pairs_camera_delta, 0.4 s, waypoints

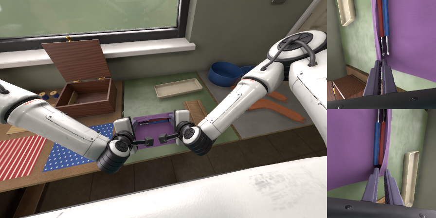R 42 45 550, -19 -16 97, -4 -98 -18, 14. L -140 69 529, -6 -19 98, 19 96 20, 4. Base. Head -10 52. Camera 494, 0 -62 -79

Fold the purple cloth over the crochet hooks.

R: position x=-2 y=-1 z=-1 rotation rx=+0.0 ry=-0.1 rz=+0.0 grip=+4 | L: position x=+0 y=-2 z=-1 rotation rx=+0.0 ry=+0.1 rz=+0.0 grip=+14 | head pan=-0.1 tilt=+0.0
